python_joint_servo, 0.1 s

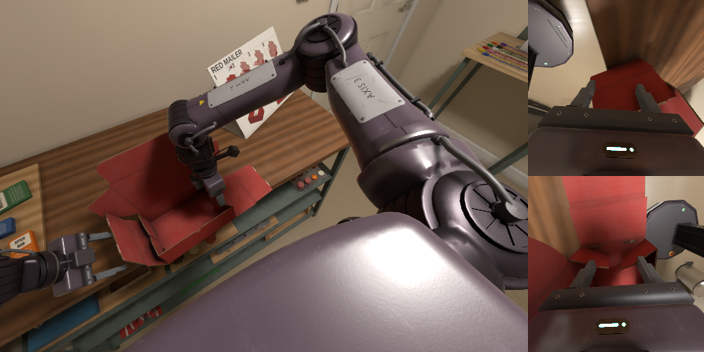R joints 97 23 -117 95 -66 4 68, 469 -94 945, -1 -1 -100, -100 -4 1, 77. L joints 82 74 -104 117 -42 6 22, 435 191 973, 19 -52 -83, 92 -20 34, 74. Torso joints 821. Base. Head -34 56. Camera 110 -38 1521, 47 -32 -83, -56 -83 0
right.servo_j([1.685, 0.409, -2.035, 1.649, -1.152, 0.078, 1.192])
right.gripper.move(0.077)
left.servo_j([1.431, 1.292, -1.808, 2.035, -0.740, 0.097, 0.384])
left.gripper.move(0.074)
torso.move(0.821)
base.move(0.000, 0.000, 0.000)
head.move(-0.592, 0.973)

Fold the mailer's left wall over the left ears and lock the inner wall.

right.servo_j([1.666, 0.405, -2.046, 1.637, -1.132, 0.061, 1.190])
right.gripper.move(0.078)
left.servo_j([1.421, 1.235, -1.811, 2.072, -0.665, -0.027, 0.111])
left.gripper.move(0.068)
torso.move(0.820)
